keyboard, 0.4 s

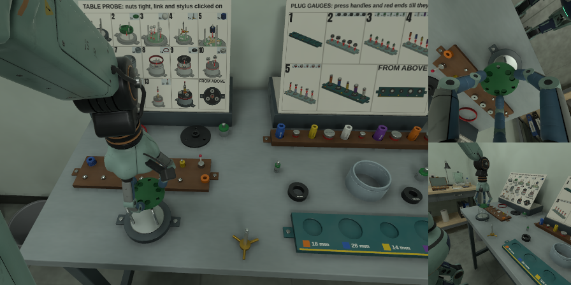R -152 467 322, 1 100 0, -92 1 -40, 57, tips 0 -35 146, 33 18 146, -32 19 146. Base. Camera 1467, -2 72 69, 100 2 0

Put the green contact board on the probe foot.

> a8 f5 s5 x15
